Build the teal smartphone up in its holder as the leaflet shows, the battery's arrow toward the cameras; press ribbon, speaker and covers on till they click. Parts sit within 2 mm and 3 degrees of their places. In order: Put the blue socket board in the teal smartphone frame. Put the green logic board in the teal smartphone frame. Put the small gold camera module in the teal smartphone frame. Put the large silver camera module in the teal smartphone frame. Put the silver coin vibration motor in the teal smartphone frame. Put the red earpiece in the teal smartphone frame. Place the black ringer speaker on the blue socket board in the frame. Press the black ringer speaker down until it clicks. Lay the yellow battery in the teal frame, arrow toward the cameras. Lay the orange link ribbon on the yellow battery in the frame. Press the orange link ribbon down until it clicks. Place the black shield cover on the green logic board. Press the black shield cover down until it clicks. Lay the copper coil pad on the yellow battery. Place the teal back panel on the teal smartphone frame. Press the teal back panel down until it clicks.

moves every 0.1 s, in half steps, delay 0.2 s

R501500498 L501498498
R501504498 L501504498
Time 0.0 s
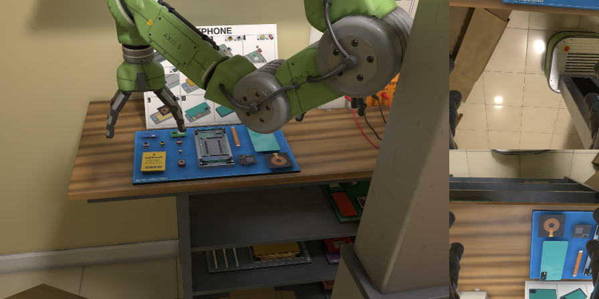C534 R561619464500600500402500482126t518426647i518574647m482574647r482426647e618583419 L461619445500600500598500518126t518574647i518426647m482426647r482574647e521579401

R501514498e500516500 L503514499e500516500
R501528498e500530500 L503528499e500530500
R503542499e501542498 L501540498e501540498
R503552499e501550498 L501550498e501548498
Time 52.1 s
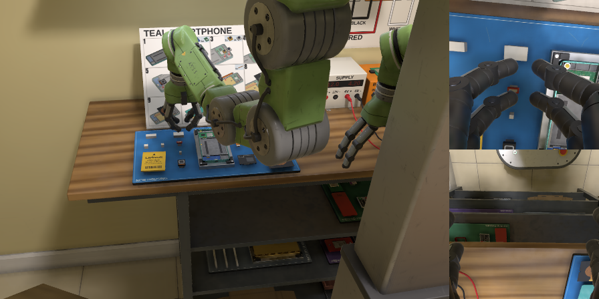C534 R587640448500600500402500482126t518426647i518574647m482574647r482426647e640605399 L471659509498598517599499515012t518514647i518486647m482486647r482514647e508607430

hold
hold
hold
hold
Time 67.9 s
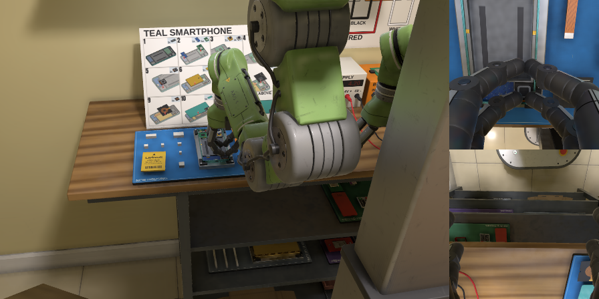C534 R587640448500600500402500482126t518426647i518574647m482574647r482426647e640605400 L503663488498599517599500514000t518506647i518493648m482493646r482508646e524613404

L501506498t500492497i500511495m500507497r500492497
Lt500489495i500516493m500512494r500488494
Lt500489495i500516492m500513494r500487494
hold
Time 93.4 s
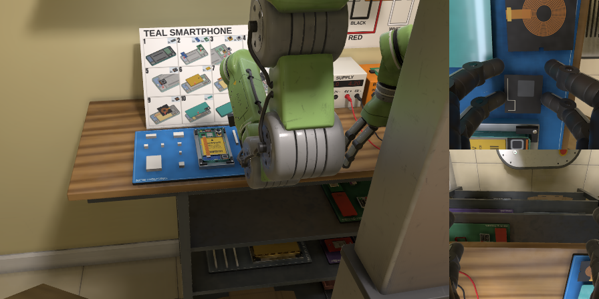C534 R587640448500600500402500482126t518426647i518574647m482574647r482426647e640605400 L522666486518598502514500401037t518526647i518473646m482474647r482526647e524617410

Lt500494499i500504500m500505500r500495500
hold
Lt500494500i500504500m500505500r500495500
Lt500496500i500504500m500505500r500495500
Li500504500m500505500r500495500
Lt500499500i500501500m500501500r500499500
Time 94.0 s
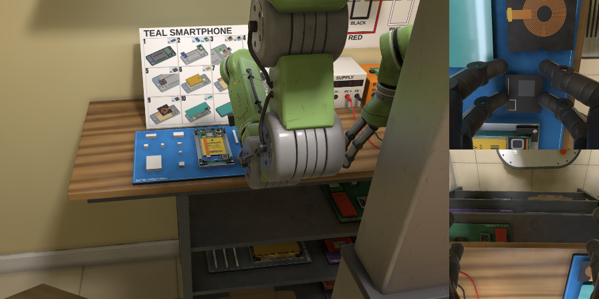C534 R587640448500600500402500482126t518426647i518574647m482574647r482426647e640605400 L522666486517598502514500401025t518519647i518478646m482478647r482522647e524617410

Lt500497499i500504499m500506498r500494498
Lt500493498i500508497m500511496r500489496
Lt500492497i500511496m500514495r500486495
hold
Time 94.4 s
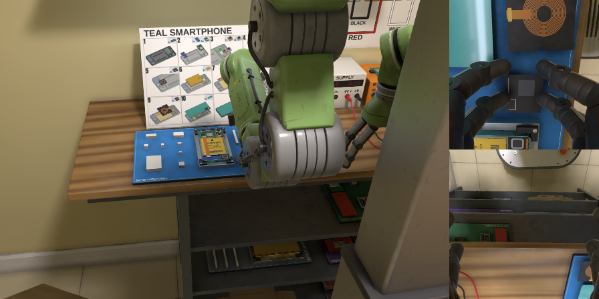C534 R587640448500600500402500482126t518426647i518574647m482574647r482426647e640605400 L522666486517598502514500401018t518516646i518482645m482478647r482522647e524617410

Lt500505502i500496503m500504500r500496500
L499498497r500495500
L499492497m500505499
L500488500m500506499r500494499
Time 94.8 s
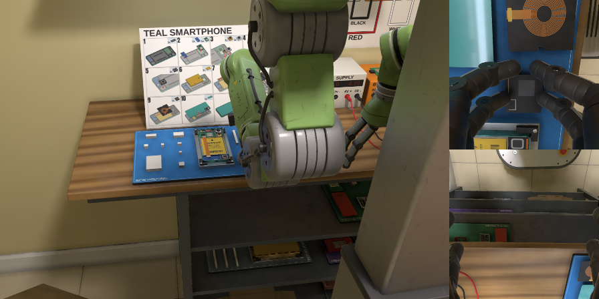C534 R587640448500600500402500482126t518426647i518574647m482574647r482426647e640605400 L522666486517598502514500401015t518516646i518485646m482478647r482522647e524616410

L500482500i500499500m500507498r500493498
L501478498
L501478498m500508498r500492498
L501480498r500492497
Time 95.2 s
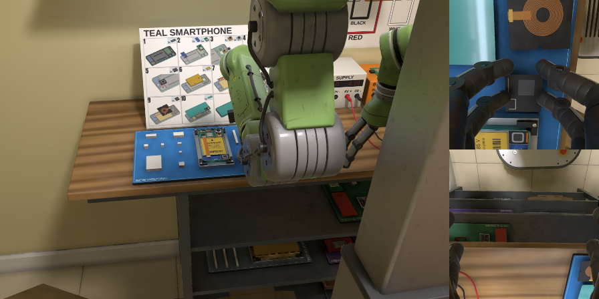C534 R587640448500600500402500482126t518426647i518574647m482574647r482426647e640605400 L522662486518598502514500401019t518518647i518482647m482479648r482521648e524615410

L500484500m500509498r500491497
Lm500510497r500490496
hold
Lm500512496r500489496
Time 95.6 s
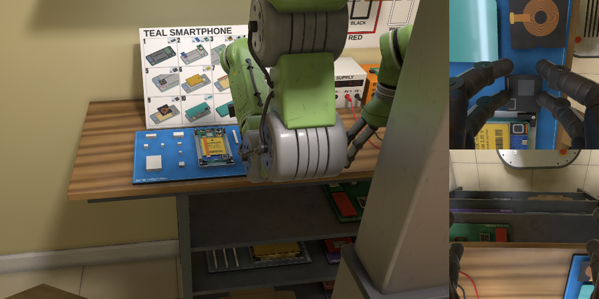C534 R587640448500600500402500482126t518426647i518574647m482574647r482426647e640605400 L522659486518598502514500401019t518518647i518482647m482478648r482521647e524614410

hold
L495496504m500513495r500488496
L486490513502500501500m500514495
Re500498500 L467486530r500487496e489500535
L446488550m500515494r500486495
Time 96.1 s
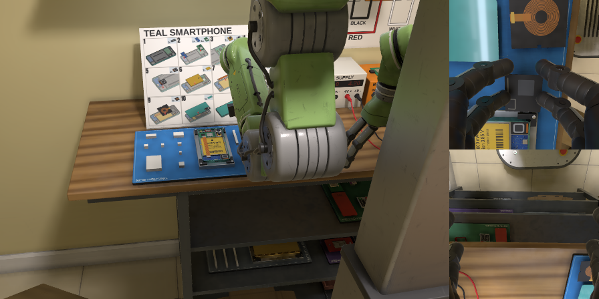C534 R587640448500600500402500482126t518426647i518574647m482574647r482426647e640605400 L521659487518598502514500401019t518518647i518482647m482478648r482521647e523613412

L433492565501500503500
L430496571502500504500m500516494r500485495
L430500571
L429506568503498502500m500517494r500484494
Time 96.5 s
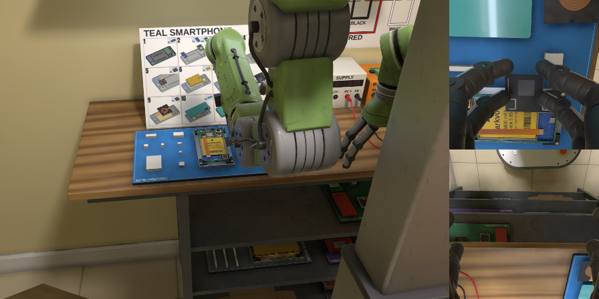C534 R587640448500600500402500482126t518426647i518574647m482574647r482426647e640605400 L510657499517599503514500401019t518518647i518482647m482479647r482522647e518611426

L442512554m500518493r500483494
L461516536505500503500r500482494
L481514517m500519493r500482493
L495506504r500481493
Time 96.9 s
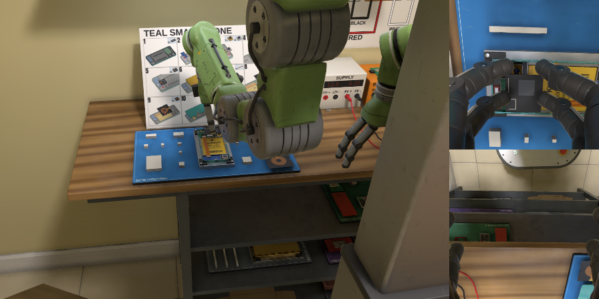C534 R587640449500600500402500482126t518426647i518574647m482574647r482426647e640605400 L496659512517599503515501401019t518518647i518482647m482479647r482522647e511608439

L501502498m500520493r500480493
L501500498m500520492r500480492
Lm500521492r500479492
Lr500478492
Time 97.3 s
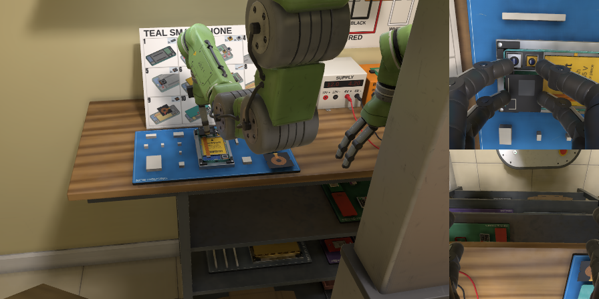C534 R587640448500600500402500482126t518426647i518574647m482574647r482426647e640605400 L494661514515599505514503401019t518518647i518482647m482479647r482522647e511609439

Lm500522491r500478491
L501502498497500501500m500523491r500477491
L503506499
L502508501497498501500m500524490r500476490
L500506500r500475490
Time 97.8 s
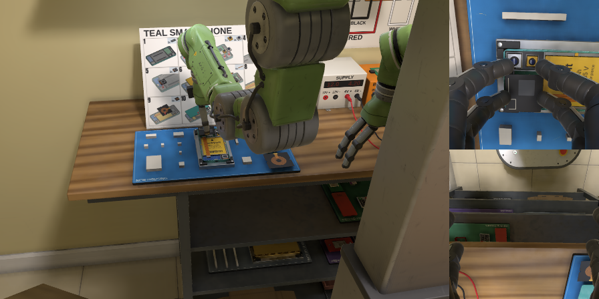C534 R587640448500600500402500482126t518426647i518574647m482574647r482426647e640605400 L494661514515599504514502401019t518518647i518482647m482479647r482522647e511609439

L501504498m500525490
Lm500526489r500474489
hold
Lm500527489r500473489
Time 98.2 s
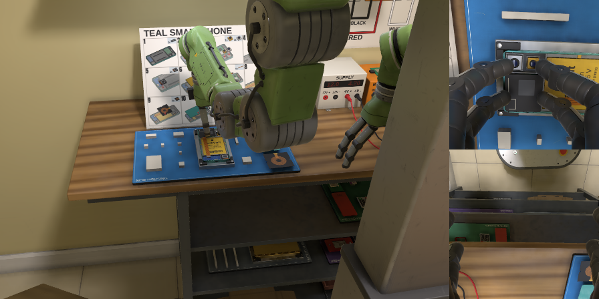C534 R587640448500600500402500482126t518426647i518574647m482574647r482426647e640605400 L494663514515599503515501401019t518518647i518482647m482479647r482522647e511609440

Lm500527488r500472488
Lm500528488
Lr500471487
Lt500506500i500494500m500523489r500477489
L499498497t500512500i500489500m500517490r500483490
Lt500515500i500485500m500511492r500489492
Lm500509493r500491493
Lm500507495r500493495
